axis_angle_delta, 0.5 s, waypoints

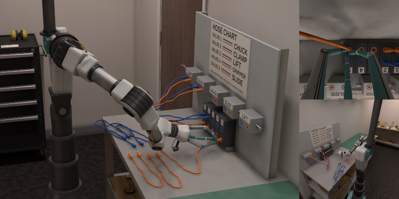R 667 -273 52, 94 0 -35, 17 87 47, 6, tips 0 -8 199, -6 6 195, -11 -3 199. Base. Camera -234 -2191 1025, 28 90 -34, 96 -29 1

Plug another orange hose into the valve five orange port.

position: -0.1 0.0 -0.1; rotation: 0.29 -0.95 -0.14 0.1; gripper: 0.0; thumb: 0.0 0.8 -0.1; index: 1.7 0.0 0.4; middle: 0.8 1.4 0.3
base: 0.0 0.0 0.0
